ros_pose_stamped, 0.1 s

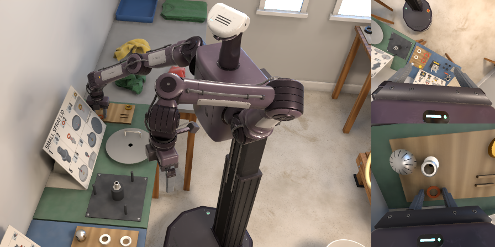R 437 -608 24, 0 0 -100, -91 42 0, 46. L 402 314 608, 0 0 -100, 0 100 0, 110. Base. Camera 639 974 1476, -30 -66 -69, -93 36 5
right_pose: {position: {x: 0.4365, y: -0.6082, z: 0.0240}, orientation: {x: 0.540, y: -0.841, z: -0.001, w: 0.001}}
right_gripper: {position: 0.0462}
left_pose: {position: {x: 0.4019, y: 0.3144, z: 0.6084}, orientation: {x: 0.000, y: 1.000, z: -0.001, w: 0.000}}
left_gripper: {position: 0.1100}
base: {forward: 0.0000, left: 0.0000, turn_left: 0.000}

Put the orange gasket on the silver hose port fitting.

right_pose: {position: {x: 0.4359, y: -0.6079, z: 0.0232}, orientation: {x: 0.540, y: -0.842, z: -0.001, w: 0.002}}
right_gripper: {position: 0.0404}
left_pose: {position: {x: 0.4019, y: 0.3145, z: 0.6083}, orientation: {x: 0.000, y: 1.000, z: -0.001, w: 0.001}}
base: {forward: -0.0002, left: -0.0001, turn_left: 0.000}
